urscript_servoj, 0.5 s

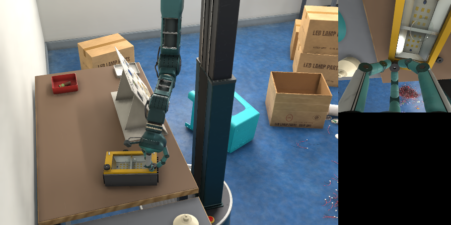R joints -67 9 85 -8 -54 -167, 253 382 96, 0 0 -100, -55 -84 0, 20, tips 0 -18 152, 16 9 152, -16 9 152. Torso joints 844. Base. Camera 463 1443 1117, -20 -79 -58, -97 25 0
servoj([-1.1774, 0.1498, 1.4781, -0.1474, -0.9424, -2.9121])
rq_move(220)
set_thumb([0.000, -0.018, 0.152])
set_index([0.016, 0.009, 0.152])
set_middle([-0.016, 0.009, 0.152])
set_torso([0.844])
set_base([0.000, 0.000, 0.0000])

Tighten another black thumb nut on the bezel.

servoj([-1.2546, 0.1849, 1.4323, -0.4723, -1.0854, -2.3579])
rq_move(248)
set_thumb([0.000, -0.001, 0.144])
set_index([-0.003, -0.002, 0.141])
set_middle([0.003, -0.001, 0.140])
set_base([0.000, 0.000, -0.0003])
